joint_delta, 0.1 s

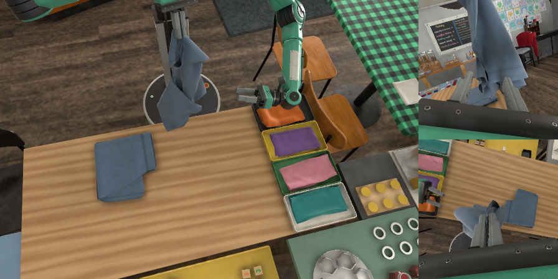R joints 105 27 -79 118 84 -100 -112, 515 -52 661, 45 -1 -89, 31 -94 16, 4. L joints 35 35 -48 66 145 -89 49, 561 163 331, -29 -95 10, -86 22 -45, 50. Torso joints 921. Base. Camera 1132 -151 1293, -39 13 -91, 26 97 3

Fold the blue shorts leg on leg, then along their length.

R503495499498499499480498 L503496497493507491583500 B500500500
